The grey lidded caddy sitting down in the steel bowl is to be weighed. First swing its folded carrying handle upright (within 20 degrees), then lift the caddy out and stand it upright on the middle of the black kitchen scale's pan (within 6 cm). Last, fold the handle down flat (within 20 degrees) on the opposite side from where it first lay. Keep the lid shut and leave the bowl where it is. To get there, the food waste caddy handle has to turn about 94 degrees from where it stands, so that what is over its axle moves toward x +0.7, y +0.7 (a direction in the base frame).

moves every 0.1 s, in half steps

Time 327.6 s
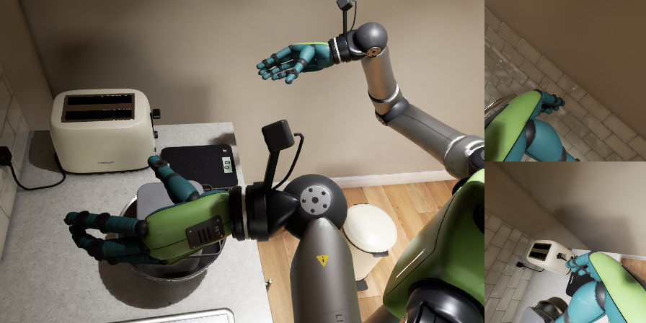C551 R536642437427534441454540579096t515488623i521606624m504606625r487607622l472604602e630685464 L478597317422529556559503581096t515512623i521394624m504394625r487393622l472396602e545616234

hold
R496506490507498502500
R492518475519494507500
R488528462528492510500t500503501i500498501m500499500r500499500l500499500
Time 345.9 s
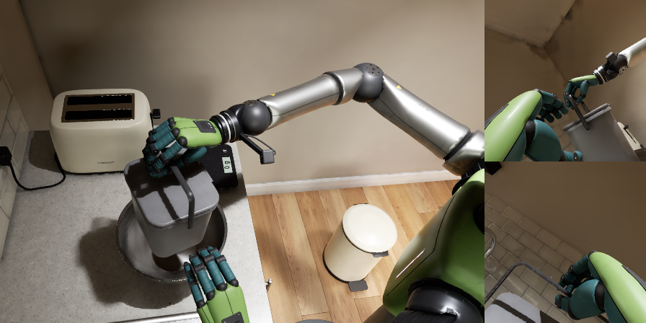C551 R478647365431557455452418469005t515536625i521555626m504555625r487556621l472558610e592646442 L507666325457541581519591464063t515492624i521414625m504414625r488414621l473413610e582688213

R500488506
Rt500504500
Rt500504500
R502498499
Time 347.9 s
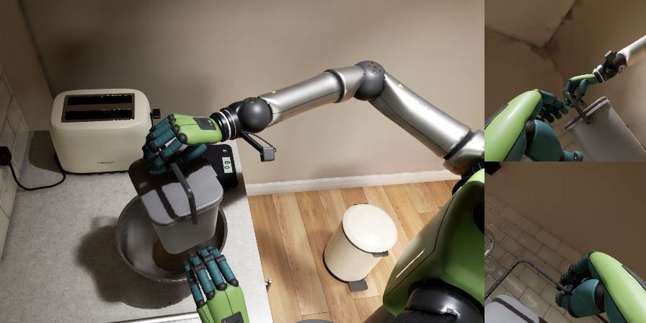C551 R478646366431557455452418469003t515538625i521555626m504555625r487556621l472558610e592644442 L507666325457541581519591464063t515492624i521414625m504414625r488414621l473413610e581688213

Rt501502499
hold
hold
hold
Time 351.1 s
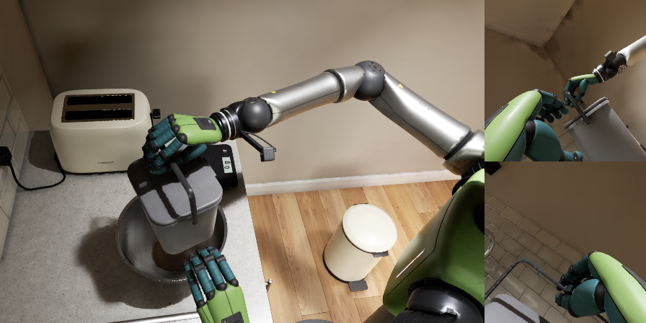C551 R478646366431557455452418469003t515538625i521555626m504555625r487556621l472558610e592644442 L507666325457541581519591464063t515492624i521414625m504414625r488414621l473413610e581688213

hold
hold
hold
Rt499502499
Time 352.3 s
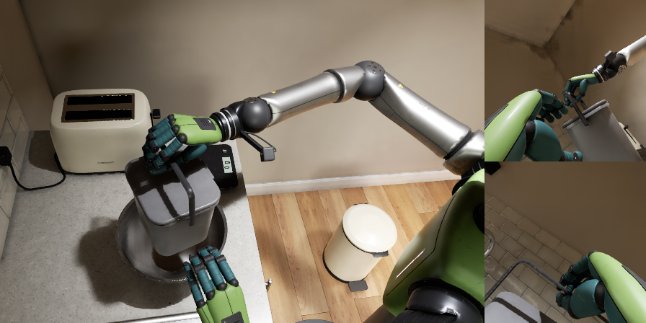C551 R478646366431557455452418469002t515539624i521555626m504555625r487556621l472558610e592644442 L507666325457541581519591464063t515492624i521414625m504414625r488414621l473413610e581688213

hold
hold
hold
hold
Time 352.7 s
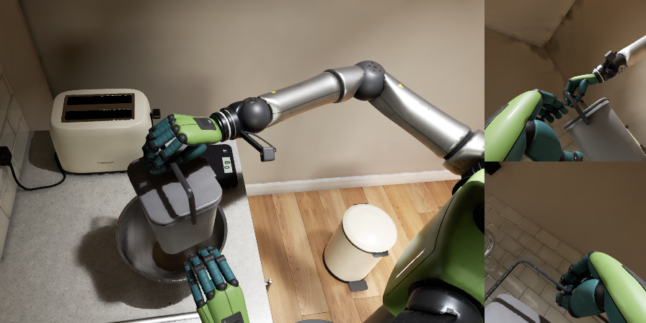C551 R478646366431557455452418469002t515539624i521555626m504555625r487556621l472558610e592644442 L507666325457541581519591464063t515492624i521414625m504414625r488414621l473413610e581688213

Rt501501500
hold
hold
hold
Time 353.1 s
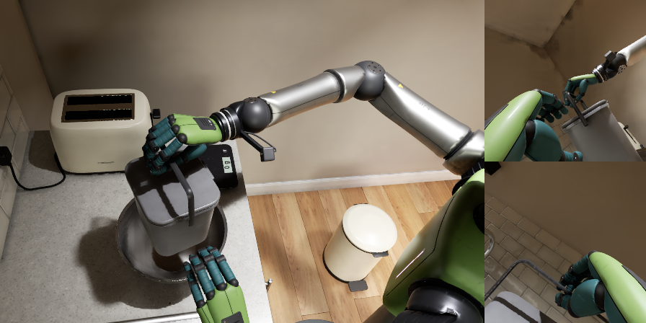C551 R478646366431557455452418469003t515538625i521555626m504555625r487556621l472558610e592644442 L507666325457541581519591464063t515492624i521414625m504414625r488414621l473413610e581688213

hold
Rt500502499
hold
hold
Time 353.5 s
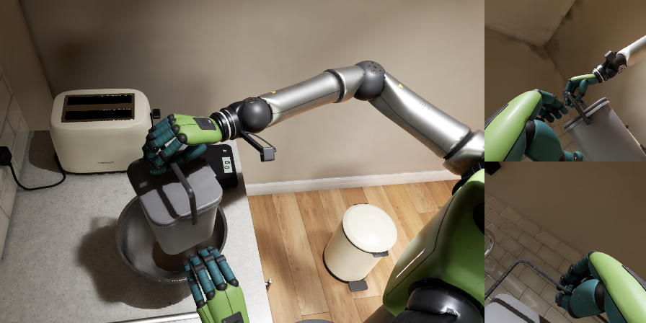C551 R478646366431557455452418469002t515538624i521555626m504555625r487556621l472558610e592644442 L507666325457541581519591464063t515492624i521414625m504414625r488414621l473413610e581688213

hold
Rt499502500
R501498502
R501498507
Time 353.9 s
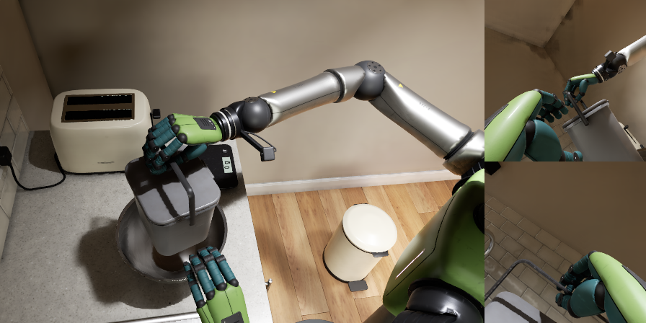C551 R478646366431557455452418469002t515538625i521555626m504555625r487556621l472558610e592644442 L507666325457541581519591464063t515492624i521414625m504414625r488414621l473413610e581688213

R502500514500504500500
R504500526500508500500
R505500539502510499500
R506498553500512497500
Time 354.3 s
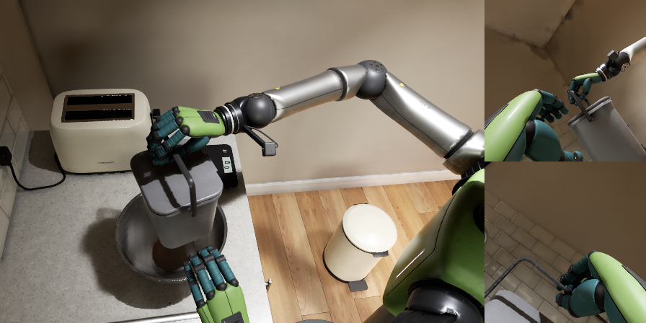C551 R479646373429558460450418472002t515538625i521555626m504555625r487556621l472558610e595646445 L507666325457541581519591464063t515492624i521414625m504414625r488414621l473413610e581688213

R510498566500516497500t500503499
R512498580502520499500 L500500500
R512498590502522499500
R513500597500524497500e543502537
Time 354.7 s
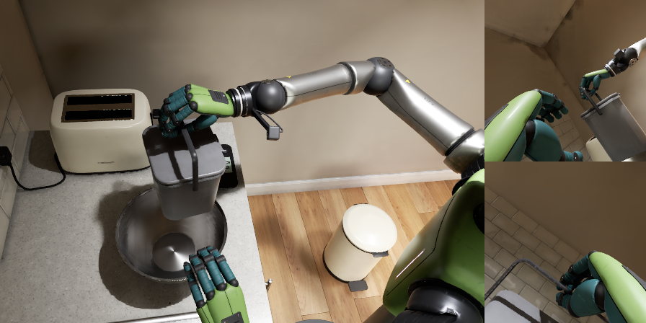C551 R481646392424559471445419480001t515539624i521555626m504555625r487556621l472558610e602648452 L507666325457541581519591464063t515492624i521414625m504414625r488414621l473413610e581688213

R514500604500526497500t500501499
R516498606500528497500
R513500600502526496500t501501500
R512500593502524496500t501501500
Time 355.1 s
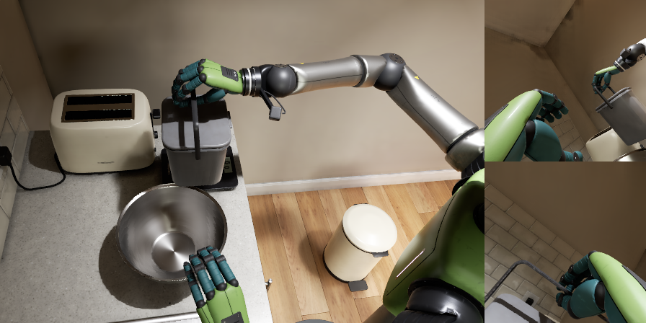C551 R484646412422560485441420490002t515539624i521555626m504555625r487556621l472558610e611650459 L507666325457541581519591464063t515492624i521414625m504414625r488414621l473413610e581688213

R512506583502520499500
R510522569502518499500
R506542556500514497500e519530513
R506558540500510500500e515544508
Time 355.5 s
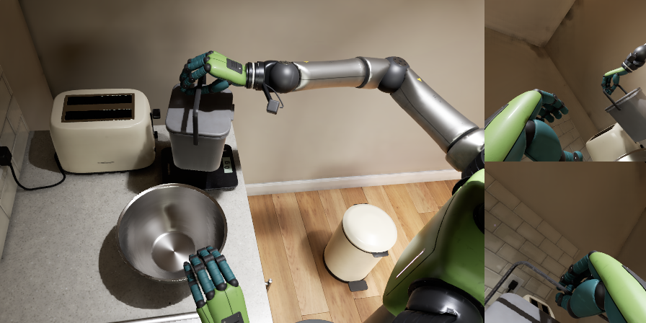C551 R486651428421561496439421497002t515538624i521555626m504555625r487556621l472558610e617654463 L507666325457541581519591464063t515492624i521414625m504414625r488414621l473413610e581688213

R505574530500508500500t500501500
R502582517
R499582508500502500500
R500578503500502500500
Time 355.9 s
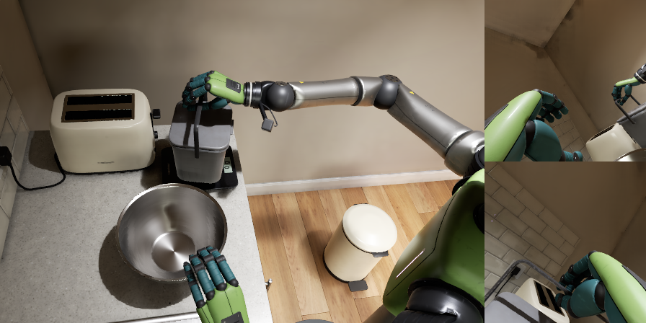C551 R487671433421561499439421500003t515537625i521555626m504555625r487556621l472558610e619669463 L507666325457541581519591464063t515492624i521414625m504414625r488414621l473413610e581688213

R500570500
R500548500t499503499
R502532499
hold
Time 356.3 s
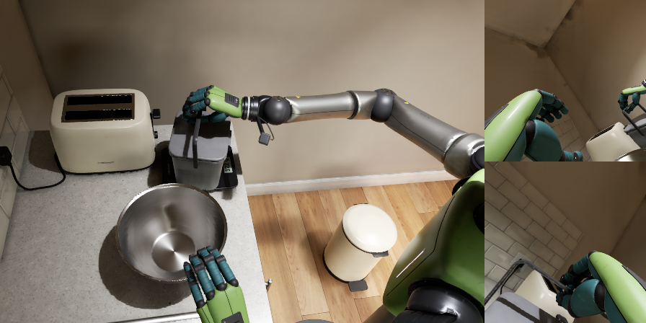C551 R487680433421561499439421500001t515539624i521555626m504555625r487556621l472558610e620679461 L507666325457541581519591464063t515492624i521414625m504414625r488414621l473413610e581688213

R500504500t500501500
Rt500499500
R500502500
R500500500500502497500
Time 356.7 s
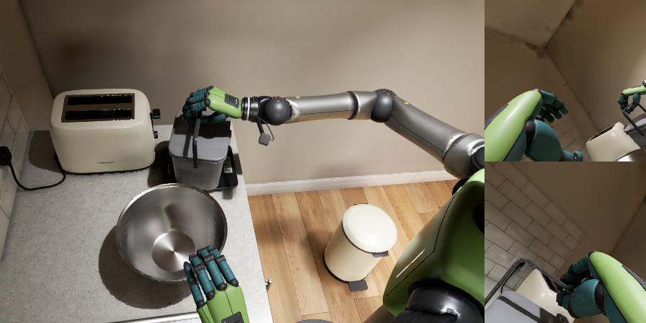C551 R487680433421561499439421500001t514539624i521555626m504555625r487556621l472558610e620680461 L507666325457541581519591464063t515492624i521414625m504414625r488414621l473413610e581688213

R497500500499506493500
R490500501501508489500e486464502
R479504500500506484500e475448498
R466506501500502482500
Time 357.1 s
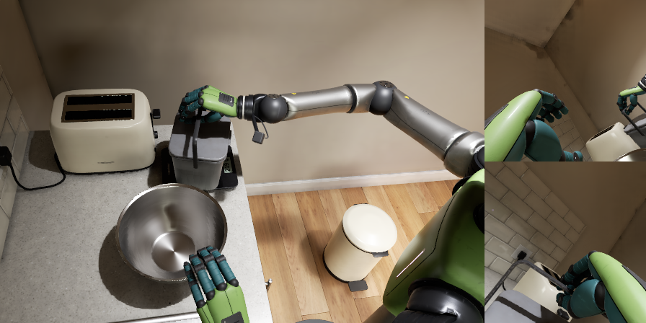C551 R485681433426567503433426503001t514539624i521555626m504555625r487556621l472558610e616673461 L507666325457541581519591464063t515492624i521414625m504414625r488414621l473413610e581688213

R459512499500500479500
R459518502500500476500
R459524502499500474500
R464526502499500474500t501495500i500504499m500504500r500504500l500504500
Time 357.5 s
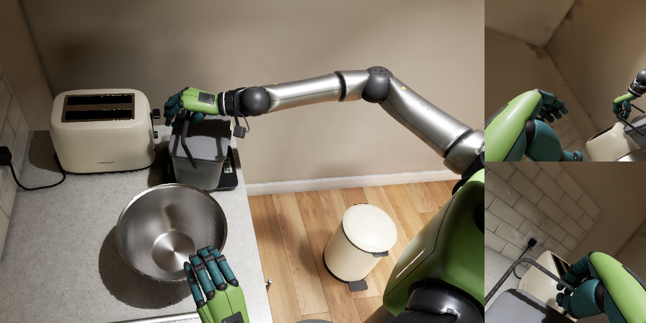C551 R476686434439579502421439503002t514539624i521555626m504555625r487556621l472558610e606658456 L507666325457541581519591464063t515492624i521414625m504414625r488414621l473413610e581688213

R472524501499500477500t501494500i500505499m500505500r500505500l500505500
R477520501500500482500t500496501i500504500r500503500l500503500
R484516500501500489500t500493500i500507500m500507500r500507500l500507500
R493506501500500494500t500495500i500505500m500504500r500504500l500504500
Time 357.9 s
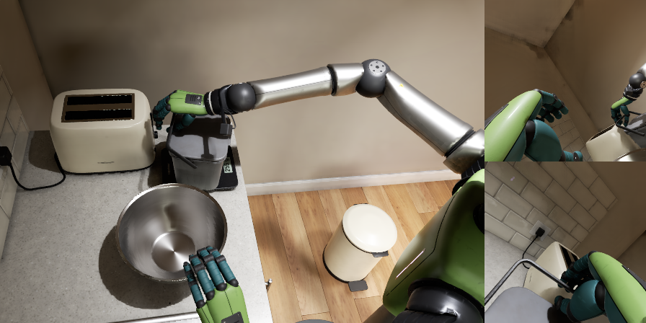C551 R471690434450587502413450503012t515533624i521561625m504561625r487561621l472563610e599648449 L507666325457541581519591464063t515492624i521414625m504414625r488414621l473413610e581688213

R503490500t500490500i500509500m500509500r500509500l501509500
R510470499501500504500t500493501i500503500m500502500r500503500l501502500
R523446499501500513500t500490500i500506500m500507500r500507500l500507500e531488526
R537430500499500517500t500496500i500503500m500503500r500503500l500503499e547494539
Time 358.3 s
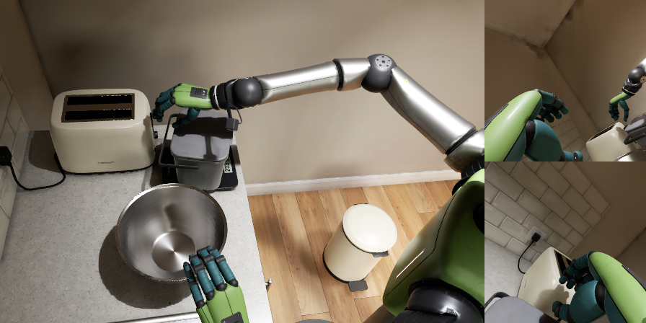C551 R475682434446584502416446503031t515523624i521569625m504569625r487570621l472572610e602646452 L507666325457541581519591464063t515492624i521414625m504414625r488414621l473413610e581688213

R554424498499500520500t500493500i500508500m500508500r500508500l500508499e561508548
R568430499500500521500t500490500i500511500m500511500r500511500l500511500
R578440498501500523500t500485500i500515500m500515500r500515500l500516500
R580452497501500523500t500483500i500517500m500517500r500517500l500516498
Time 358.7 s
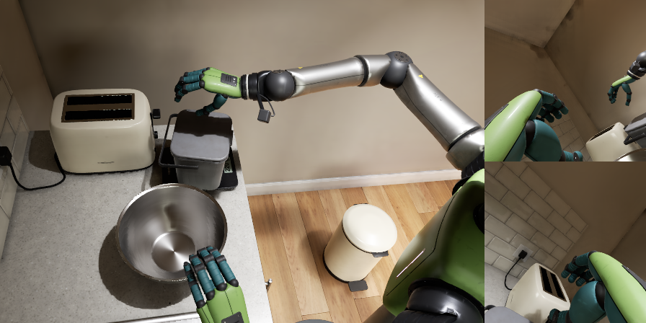C551 R490667433433574503426433503058t515511624i521583625m504583625r487584622l472587609e617650463 L507666325457541581519591464063t515492624i521414625m504414625r488414621l473413610e581688213

R570468498500500518500t500482500i500517500m500518500r500518500l500514496
R552482499501500513500t500482499i500518499m500518500r500514500l500513495
R526494499t500486499i500513499m500514500r500511500l500511495
Rt500492499i500508499r500507500
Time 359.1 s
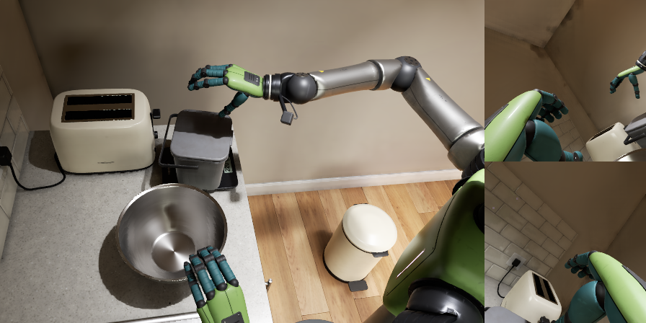C551 R499663433427568503432427503096t515489623i522604624m504604625r487602622l472602603e627656468 L507666325457541581519591464063t515492624i521414625m504414625r488414621l473413610e581688213

Rr500506500
hold
Rm500501500
hold
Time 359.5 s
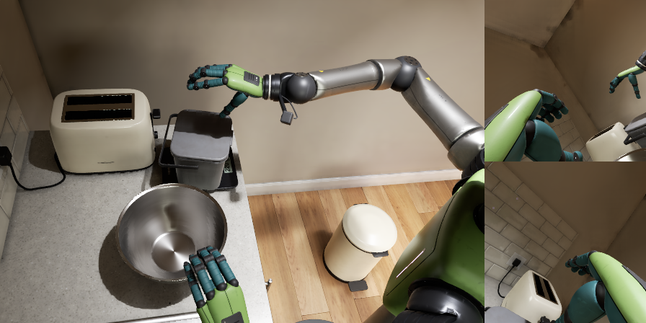C551 R498663433427568503432427503096t515488623i522606624m504606625r487607622l472604602e627656468 L507666325457541581519591464063t515492624i521414625m504414625r488414621l473413610e581688213

hold
hold
hold
hold
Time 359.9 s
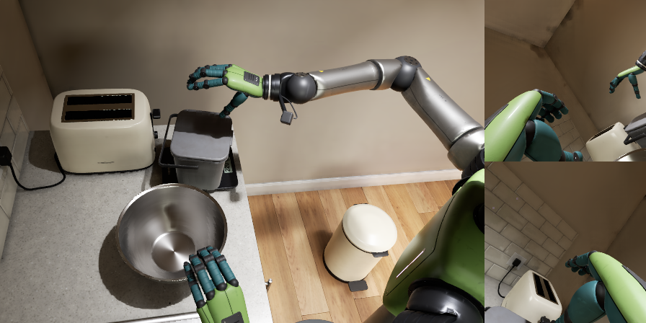C551 R498663433427569503432427503096t515488623i522606624m504606625r487607622l472604602e627656468 L507666325457541581519591464063t515492624i521414625m504414625r488414621l473413610e581688213

done
